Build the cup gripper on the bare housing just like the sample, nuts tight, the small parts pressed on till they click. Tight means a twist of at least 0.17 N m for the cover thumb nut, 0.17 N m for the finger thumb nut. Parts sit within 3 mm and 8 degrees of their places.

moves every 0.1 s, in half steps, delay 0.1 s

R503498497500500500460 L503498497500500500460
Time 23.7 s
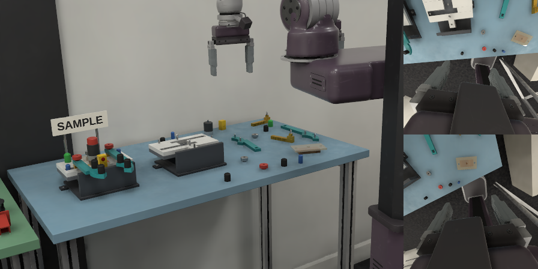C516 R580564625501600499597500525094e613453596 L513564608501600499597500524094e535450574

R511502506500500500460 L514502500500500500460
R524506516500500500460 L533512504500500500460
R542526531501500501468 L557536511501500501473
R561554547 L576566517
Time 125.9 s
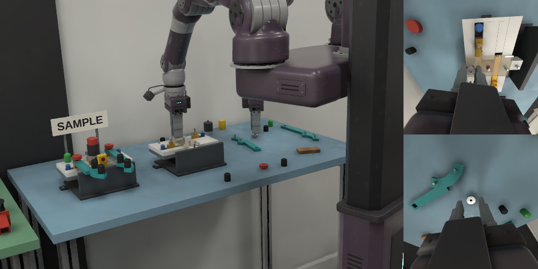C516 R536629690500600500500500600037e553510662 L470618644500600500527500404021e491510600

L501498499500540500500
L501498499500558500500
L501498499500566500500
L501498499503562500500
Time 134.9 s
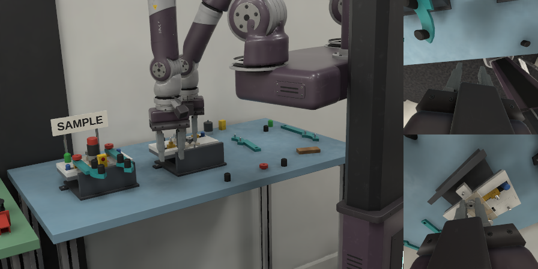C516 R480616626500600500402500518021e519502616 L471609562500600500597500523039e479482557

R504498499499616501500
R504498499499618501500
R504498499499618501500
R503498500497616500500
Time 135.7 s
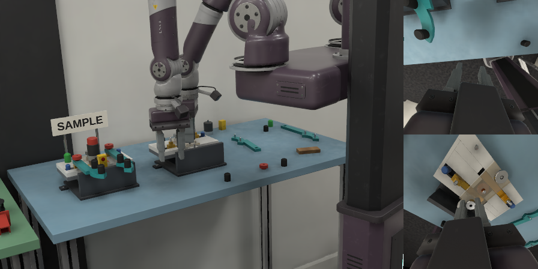C516 R481616626500600500530500595021e519502616 L471609562500600500597500523039e479482557

R504498501499618501500
R504498501499616501500
R504498501499616501500
R504498501499616501500
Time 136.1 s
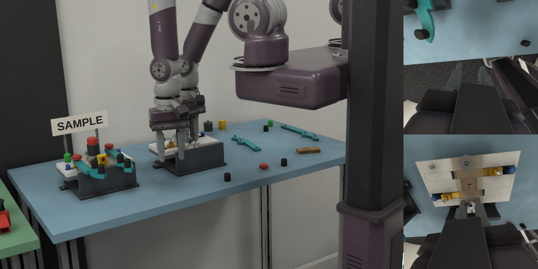C516 R480616626500600500587500550021e520502616 L471609561500600500597500523039e479482557

R504498501499618501500
R504498501500616500500
R506498503500616500500
R506498503500616500500
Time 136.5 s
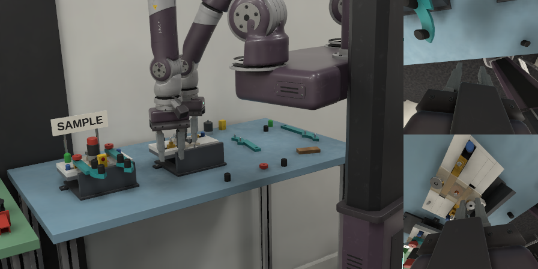C516 R480616626500600500595500467021e520502616 L471609562500600500597500523039e479482557

R506498503500616500500
R506498503500618500500
R506498503500618500500
R507498501500608500500
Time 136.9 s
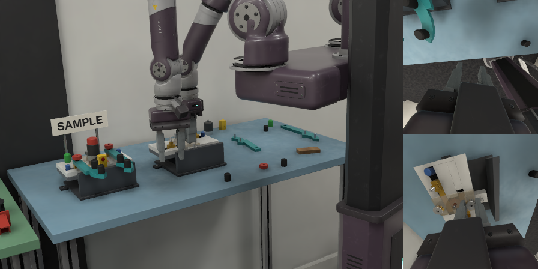C516 R480616626500600500538500407021e520502616 L471609561500600500597500523039e479482557

R507498501500568500500
R507498501500526500500
hold
hold
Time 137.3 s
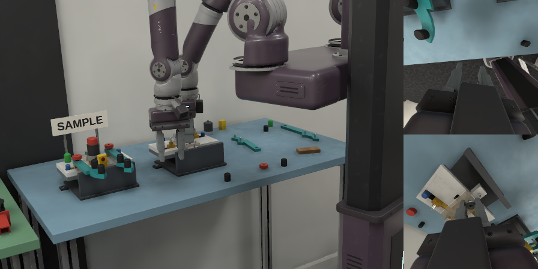C516 R480616626500600500497500400021e520502616 L471609562500600500597500523039e479482557

R503498500500500500500
hold
hold
hold
R503498500500500500500
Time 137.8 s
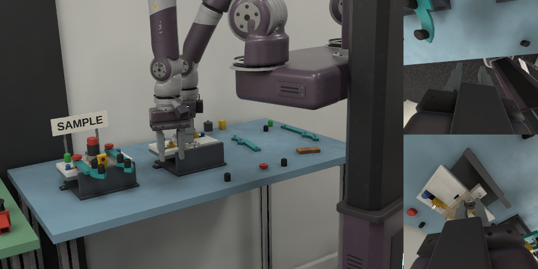C516 R480616626500600500496500400021e520502616 L471609562500600500597500523039e479482557

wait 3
R503498500500500500515
R503498500500500500509
hold
R503498500500470500500
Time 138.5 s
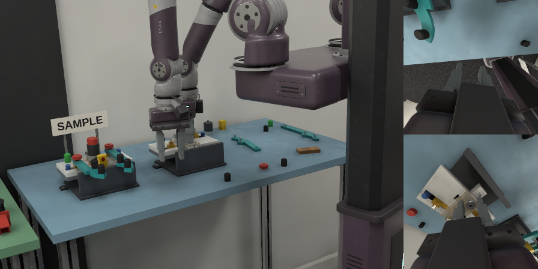C516 R480616626500600500496500400030e520502616 L471609562500600500597500523039e479482557

R506498500500424500500
R507498501500394500500
R506498500500388500500
R503500500500386500500
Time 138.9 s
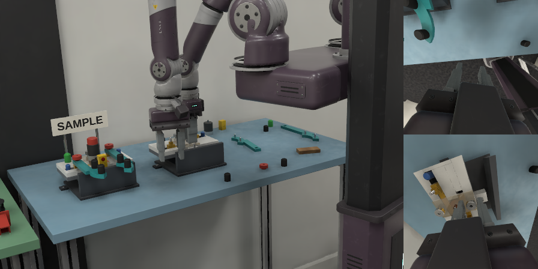C516 R481616626500600500550500413030e520502616 L471609562500600500597500523039e479482557

R503500500501386501500
R504498501501386501500
R503496500501386499500
R503498500501386499500
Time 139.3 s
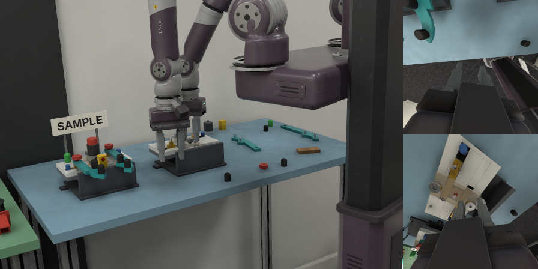C516 R481616626500600500598500479030e520502616 L471609562500600500597500523039e479482557

R503498500500386500500
R503498500500386500500
R503498500500386500500
R503498500501386499500
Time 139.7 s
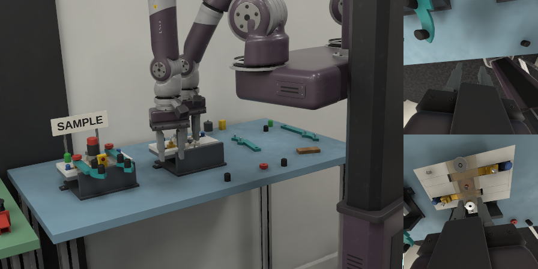C516 R481616626500600500575500566030e520502616 L471609562500600500597500523039e479482557

R503498500501386499500
R503498500500386500500
R503498500500388500500
R503498500500386500500
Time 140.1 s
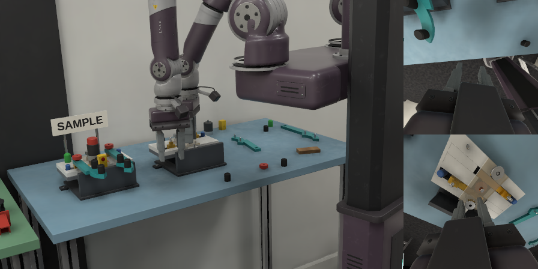C516 R481616626500600500511500599030e520502617 L471609562500600500597500523039e479482557

R503498500503386500500
R503498500503386500500
R503498500500386500500
R503498500500386500500
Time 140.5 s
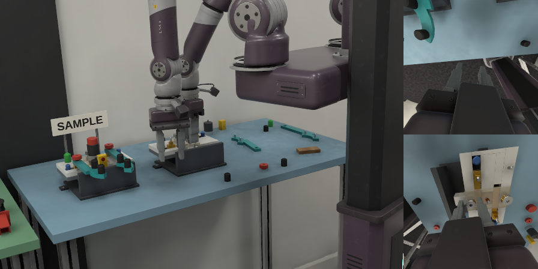C516 R481616626500600500435500576030e520502616 L471609562500600500597500523039e479482557

R503498500500386500500
R503498500500386500500
R503496500501386501500
R503498500501386501500
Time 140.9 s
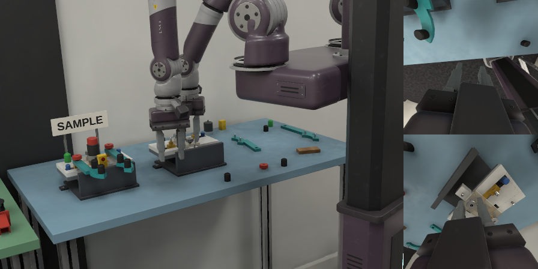C516 R481616626500600499400500502030e520502617 L471609562500600500597500523039e479482557

R501498499503388500500
R501498499501388499500
R503496500500386500500
R504498501500416500500
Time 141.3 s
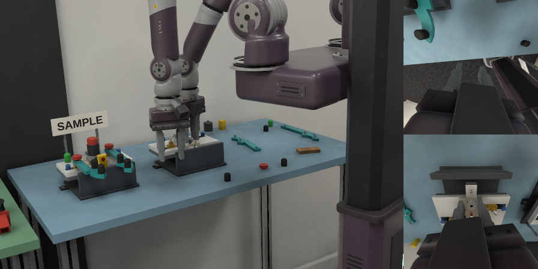C516 R481616626501600500431501428030e520502616 L471609562500600500597500523039e479482557

R503498500500460500500
hold
hold
R503498500500500500470
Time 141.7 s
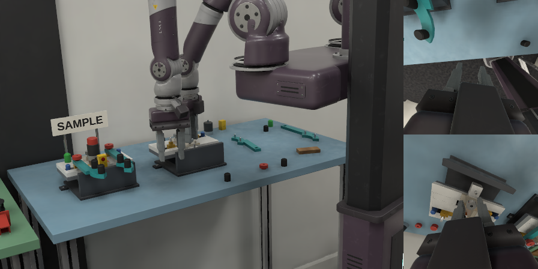C516 R481616626501600500454500411030e520502616 L471609562500600500597500523039e479482557

hold
hold
hold
hold
R503498503500530503500
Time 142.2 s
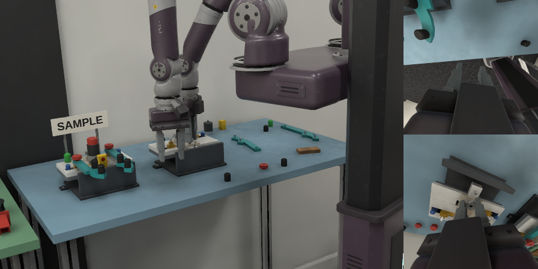C516 R481616626501600500454500411021e520502616 L471609561500600500597500523039e479482557

R503498503500574503500
R503498503499604501500
R503498503500614500500
R501498504500616500500
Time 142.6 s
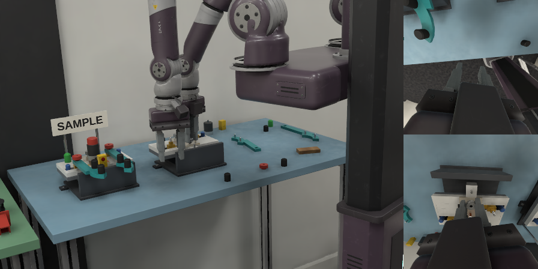C516 R481616626500600500421500439021e520502616 L471609561500600500597500523039e479482557

R501498504499616501500
R501498504499616501500
R504500504500616500500
R504500504500616500500
